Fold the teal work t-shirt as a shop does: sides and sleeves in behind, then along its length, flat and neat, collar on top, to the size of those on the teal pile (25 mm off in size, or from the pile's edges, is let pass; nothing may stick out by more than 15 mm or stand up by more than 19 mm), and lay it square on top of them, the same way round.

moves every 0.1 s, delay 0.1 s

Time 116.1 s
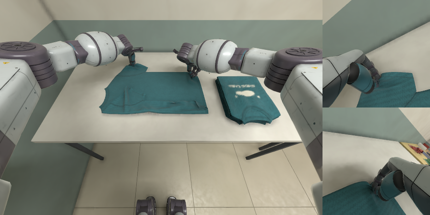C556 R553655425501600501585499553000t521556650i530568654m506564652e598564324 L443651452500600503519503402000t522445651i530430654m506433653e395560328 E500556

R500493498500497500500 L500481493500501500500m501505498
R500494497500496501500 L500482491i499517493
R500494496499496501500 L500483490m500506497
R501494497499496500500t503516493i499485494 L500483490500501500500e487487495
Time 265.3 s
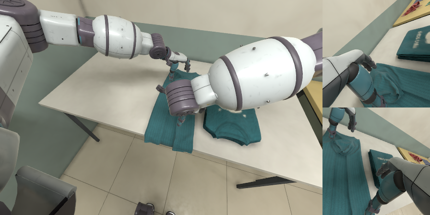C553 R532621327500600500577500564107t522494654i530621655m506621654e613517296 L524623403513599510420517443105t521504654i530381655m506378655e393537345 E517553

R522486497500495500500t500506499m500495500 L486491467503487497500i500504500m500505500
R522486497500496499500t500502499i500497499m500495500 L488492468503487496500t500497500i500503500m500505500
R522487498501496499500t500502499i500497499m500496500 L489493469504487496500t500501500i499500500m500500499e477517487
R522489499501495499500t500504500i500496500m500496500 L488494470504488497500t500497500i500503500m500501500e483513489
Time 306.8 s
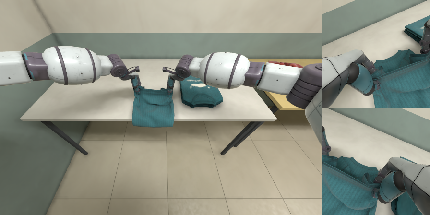C549 R510639407479596482501519598000t522546652i530567654m506566653e609560318 L459639408521596481498481402000t522452652i530432654m506432653e371544315 E500549

R500511512494500499500 L500511512494500501500
R501509512495501499500 L499510511494500500500e516504511
R500507511495501500500 L500508511495500500500
R501508510496500500500 L500508510496500500500
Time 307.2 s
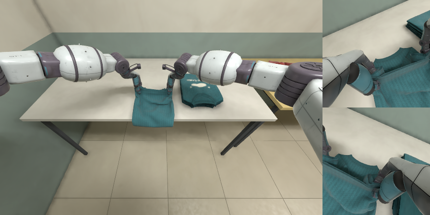C549 R510643412479594473502528596000t522546652i530567654m506566653e602561322 L459643413521594472498472404000t522452652i530432654m506432653e378546319 E500549

R500509508496500500500 L500509508496500500500
R500506508497500500500 L500506508497499500500
R500504507497500500500 L500505507497500501500m500503499
R500505505497500500500 L500505505497500501500
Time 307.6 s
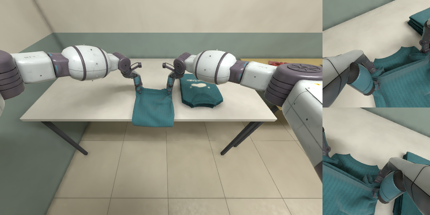C549 R510647415478592467502534594000t522546652i530567654m506565653e597563324 L459647416521592466498466406000t522452652i530432654m506432653e383550322 E500549

R500504505498500500500 L501503505498500500500
R500503504499500500500 L500503504499500500500
R500501502499500500500
hold
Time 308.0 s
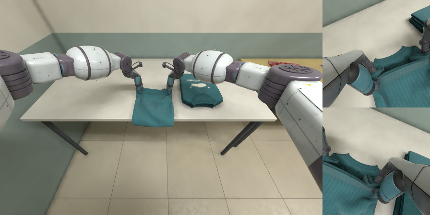C549 R510648417478591464502537593000t522546652i530567654m506565653e594564325 L459648418520591463498463407000t522452652i530432654m506432653e386551323 E500549

L500500500500500500500
hold
hold
R500502502 L500501502499500500500
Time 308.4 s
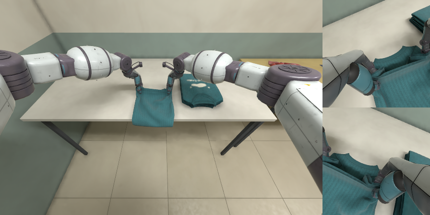C549 R510648417478591464502538593000t522546652i530567654m506565653e594564325 L459648418520591463498463407000t522452652i530432654m506432653e386552324 E500549

R500503505 L500502503
R500504507499500500500 L500504505499500500500
R500504508 L500505506
R499505508499500500500 L500505507499500500500
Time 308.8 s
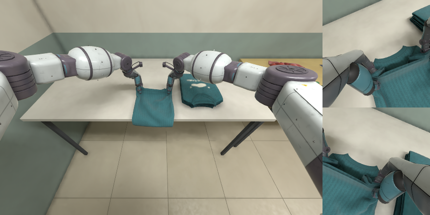C549 R510650420478590463502538592000t522546652i530567654m506565653e591566326 L459650419520590462498461408000t522452652i530432654m506432653e388553325 E500549

R500506508499500500500 L500505507
R500506509499500500500 L500505507499500500500
R499506510499500500500 L500506507
R499505510 L500506507499500500500
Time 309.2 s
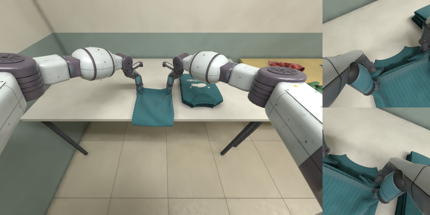C549 R510652423478589461501540592000t522546652i530567654m506565653e586568328 L459652422520590460498460408000t522452652i530432654m506432653e392556326 E500549

R500506509499500499500 L500506507499500500500
R500505509 L500505507499500500500
R500505508499500500500 L500505506
R499504506 L500504505
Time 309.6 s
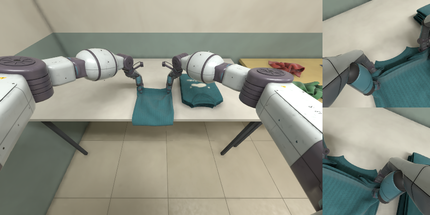C549 R510654427478589460502542591000t522546652i530567654m506565653e580570329 L460654425520589459498458409000t522452652i530432654m506432653e396559328 E500549

R500503505 L500503503499500501500
hold
Rm500498499 L501500500500500500500
R500499499t501511497i499493498m500499500 Lt500491497i499507498m500502500
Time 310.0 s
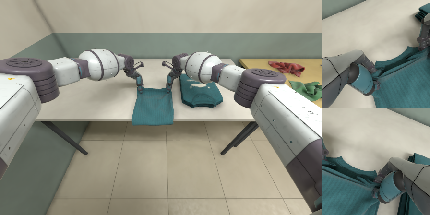C549 R510655429478589459502542591000t522546652i530567654m506565653e578570329 L460655426520589458498457410000t522452652i530432654m506432653e398559328 E500549

R499499499501500500500t500503499i500500499m500504501 L500499499501500500500t500498500i500500499m500498501
R499499501502500500500t499498501i500505500m500507501e505495500 L499499500502500500500t499504501i500496501m500495501
R500499502503500500500m500506501 L499499502504500500500e494494499
R501499503504500500500t500494501i500507501m500506501 L500499503505500500500t500507501i500494501m500494501
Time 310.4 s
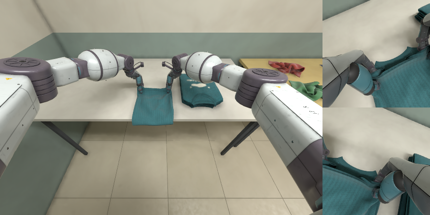C549 R509655429478590461502540592005t522545653i530570654m506571654e580568329 L459655426520590460498460409005t522454653i530429654m506429654e396558328 E500549

R501499503505500500500t500497500i500503500m500502500 L501498504505500499500t500503500i500498500m500499500
R501500503506500500500t500495500i500504500m500504500 L500499503505500500500t500504500i500496500m500497500
R500500504505500500500t500499500i500501500m500501500 L500499504505500500500t500501500i500499500m500500499
R499499504505500500500t500496500i500504500m500504500 L500499505505500500500t500503500i500496500m500496500
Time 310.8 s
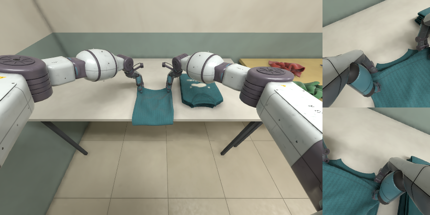C549 R510655431479592468502533594015t521540653i530575654m506575654e583568328 L460654428520592467498467406014t521459653i530425655m506425654e394557327 E500549

R500500505505500500500t500499500i500502500m500502500 L500500505504500500500t500501500i500499500m500499500
R501500505504500500500t500496500i500504500m500505500 L500500505504500500500t500504500i500496500m500495500
R500500506504500500500t500498500i500501500m500502500 L501500506505500500500t500501500i500499500m500499500
R500500507504500500500t500495500i500504500m500504500 L500500506505500500500t500504500i500496500m500496500
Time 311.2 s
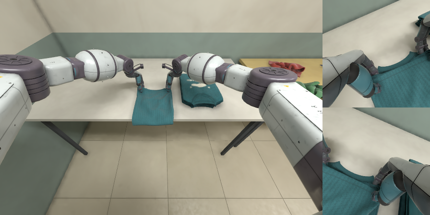C549 R510654433479594474502527596021t521537653i530579654m506579654e584568328 L460654431520594473498473404020t521462653i530422655m506422654e393557326 E500549

R500500507504500500500t500498500i500502500m500501500 L500500506504500499500t500501500i500499500m500499500
R500500506504500500500t500496500i500504500m500504500 L499500506503500499500t500504500i500496500m500496500
R500501505504500500500t500499500i500502500m500502500 L500501506503500500500t500501500i500499500m500499500
R500500505503500500500t500497500i500503500m500503500 L500499506503499500500t500504500i500496500m500496500
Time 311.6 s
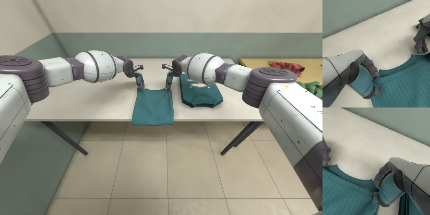C549 R510654436479596480502521598028t521534653i530582654m506582654e584569328 L460654434521595479498479402026t521465653i530419655m506419654e393557326 E500549

R501498504502500500500 L500498504503500500500t500501500i500499500m500499500
R500496504502500500500t500497500i500503500m500503500 L500496504502500500500t500504500i500496500m500496500
R500494504i500501500m500501500 L500494503502500500500t500501500i500499500m500499500
R500492503501500500500t501498500i500502500m500502500 L500492503t501504500i500497500m500497500
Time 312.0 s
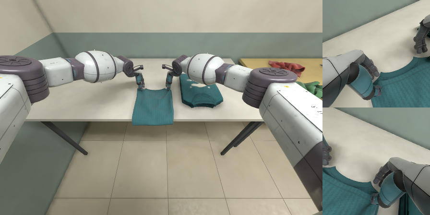C549 R510653438479596483502518598034t521531653i530585654m506585654e584568328 L460653436521596482498482402032t521468653i530416655m506416654e392557326 E500549

R500490502502500500500 L500491502501500500500t501501500i500499500m500499500e499492501
R500489501t500498500i500502500m500502500 L500490501501500500500t500503500i500497500m500497500
R500489499502500500500t500498500e506491500 L500489499502500500500t500501500i500499500m500499500
R500487496i500501500m500501500 L500487496502500500500t500503500i500498500m500498500
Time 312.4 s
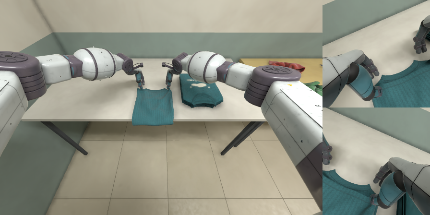C549 R510649439479597485502516599037t521529653i530587655m506587654e586565328 L460649436521597484498484401036t521470653i530413655m506413654e391553326 E500549

R499485494502500500500t500498500i500501500m500501500 L499485494502500500500t500501500m500499500
R500485492502500500500i500501500m500501500 L500485492502500500500t500502500m500498500
R500484491502500500500t500498500i500502500m500502500 L500483491502500500500i500499500m500499500
R500484489502500500500 L500483489502500500500t500502500i500499500m500499500
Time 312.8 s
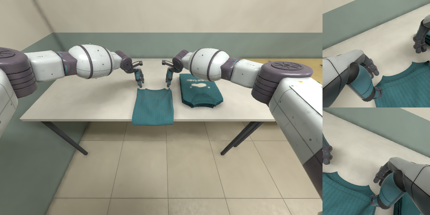C549 R510643436479597488502512599041t521527653i530588655m506588654e592561327 L460643434521597488498488401040t521472653i530412655m506411654e386548324 E500549

R500485487502500500500t500498500i500502500m500502500 L500485487502500500500e486486492
R500485482503500500500 L500485482503500500500t500502500i500498500m500498500e483485490
R500484478503500501500t500498500i500502500m500502500 L500484478503500500500m500499500e480486488
R500486473503500501500e524490490 L500486472503500500500t500502500i500498500m500498500e477488485
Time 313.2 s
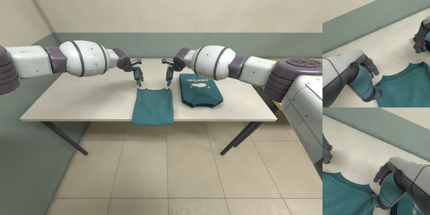C549 R510636430479598493502507600044t521526653i530590655m506591654e600558323 L460636427520598492498492400043t521474653i530410655m506410654e378543319 E500549

R499487469503500500500t500498500e524490489 L500486469503500500500e476490483
R499486468503500500500i500501500m500502500e524492488 L500486468503500500500t500503500i500498500m500497500e476491482
R500489466503499500500t500498500i500501500e523496488 L500489467503501499500t500501500i500499500m500499500e477495482
R500491468503499500500t500498500i500502500m500502500e521497488 L500492467504501499500t500503500i500498500m500498500e477498481
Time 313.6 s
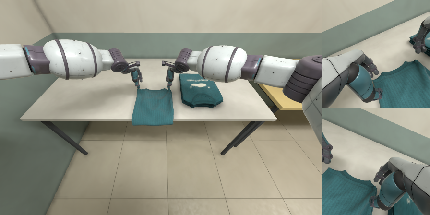C549 R509630417479598499502502600048t521524653i530592655m505593654e611555318 L459630414520598498499498400048t521476653i530408655m506408655e367539312 E500549

R499492469504500500500e518498488 L500491469504500500500t500501500m500499500e479499482
R499494469504500500500t501498500i500502500m500502500e517500488 L499493469504500500500t500503500i500497500m500498500e481501482
R500495469504500500500e517501488 L499494469504500500500t501501500i500499500m500499500e481502482
R500495468504500500500t500498500i500502500m500502500e516502488 L500496468504500500500t501503500i500498500m500498500e482504482
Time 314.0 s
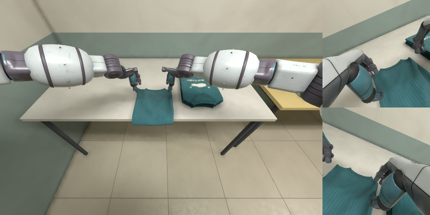C549 R509626403479598506502494600052t521522653i530594655m505595654e619555312 L459626400521598505498506400052t521478653i530406655m505406655e358540304 E500549

R499496467505499500500e515503488 L501496468505500500500t500501500e483506482
R499496468506499500500t500497500i500502500m500502500e514504488 L500496468506500500500t500503500i500497500m500497500e483507481
R499499467505500499500t500498500e513506489 L499499467506501500500t500501500i500499500m500499500e484508481
R500500467505500500500t500498500i500502500m500502500e512507489 L500499467506501500500t500503500i500498500m500498500e484509481
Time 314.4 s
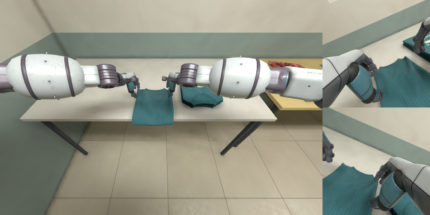C549 R509625389479597514502486599056t521520653i530596655m505597654e626557307 L459625387521597514499514401056t521480653i530404655m505403655e350543295 E500549

R499500469506500500500e511507490 L500500468505500500500t500502500e487509483
R500501480t500499500 L500501480503500500500
hold
hold
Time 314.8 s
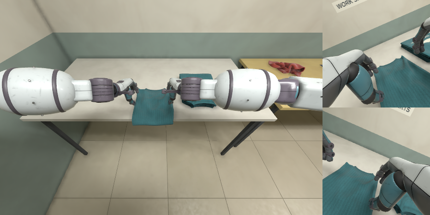C549 R509624379479596521502479598059t521518653i530597655m505598655e629559304 L459624376521596521498522402059t521482653i530402655m505402655e346545291 E500549

hold
hold
hold
R500499499
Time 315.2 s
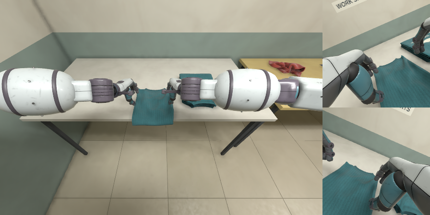C549 R509624379480596520502480598059t521518653i530598655m505598655e628558304 L459624376521596520498521402059t521482653i530402655m505402655e346545290 E500549

hold
R500500500
hold
hold
